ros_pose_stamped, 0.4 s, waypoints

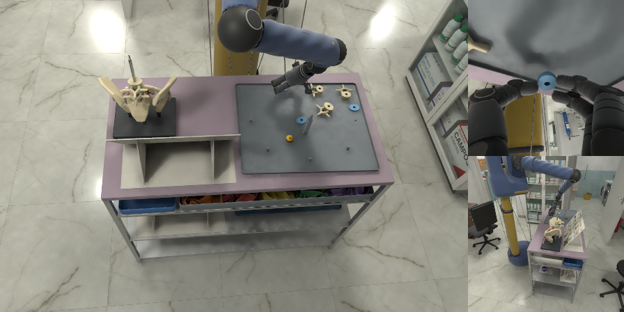R 409 -281 919, -46 2 -89, -21 -97 9, 25, tips 0 -24 158, 15 25 160, -15 21 159. Base. Camera 1013 -1221 2159, -34 38 -86, 67 74 6
pose: {position: {x: 0.4088, y: -0.2809, z: 0.9191}, orientation: {x: 0.965, y: -0.114, z: -0.236, w: 0.019}}
gripper: {position: 0.0252}
thumb: {thumb_x: 0.0000, thumb_y: -0.0243, thumb_z: 0.1584}
index: {index_x: 0.0152, index_y: 0.0253, index_z: 0.1599}
middle: {middle_x: -0.0152, middle_y: 0.0214, middle_z: 0.1591}
base: {forward: 0.0000, left: 0.0000, turn_left: 0.000}

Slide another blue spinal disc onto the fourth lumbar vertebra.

pose: {position: {x: 0.3817, y: -0.3531, z: 0.9859}, orientation: {x: 0.940, y: -0.290, z: -0.180, w: 0.012}}
gripper: {position: 0.0216}
thumb: {thumb_x: 0.0000, thumb_y: -0.0221, thumb_z: 0.1572}
index: {index_x: 0.0152, index_y: 0.0218, index_z: 0.1588}
middle: {middle_x: -0.0152, middle_y: 0.0216, middle_z: 0.1590}
